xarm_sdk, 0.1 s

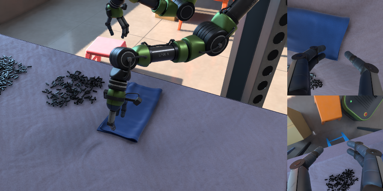R 560 -236 852, -9 13 -99, -56 81 16, 60, tips 0 -39 146, 12 38 146, -12 38 147. L 731 323 809, -2 -12 -99, 59 80 -10, 48, tips 0 33 145, 12 -32 147, -12 -32 147. Camera 927 1075 1536, -29 -73 -62, -94 35 3
right.set_servo_cartesian([560.3, -236.3, 851.9, 170.9, -0.1, -145.1])
right.set_gripper_position(404)
right.move_thumb(0.0, -39.2, 145.8)
right.move_index(11.5, 37.8, 146.4)
right.move_middle(-11.5, 38.0, 146.5)
left.set_servo_cartesian([730.7, 323.4, 809.5, -174.1, 3.3, 143.9])
left.set_gripper_position(325)
left.move_thumb(0.0, 33.2, 145.2)
left.move_index(11.5, -32.0, 146.8)
left.move_middle(-11.5, -32.3, 147.0)

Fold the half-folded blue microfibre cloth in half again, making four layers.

right.set_servo_cartesian([559.7, -236.0, 851.9, 170.8, -0.2, -145.1])
right.set_gripper_position(407)
right.move_thumb(0.0, -39.7, 145.8)
right.move_index(11.5, 37.7, 146.5)
right.move_middle(-11.5, 38.4, 146.5)
left.set_servo_cartesian([725.5, 329.9, 810.3, -175.0, 0.3, 140.6])
left.move_thumb(0.0, 33.3, 145.2)
left.move_index(11.5, -32.1, 146.7)
left.move_middle(-11.5, -32.4, 146.9)
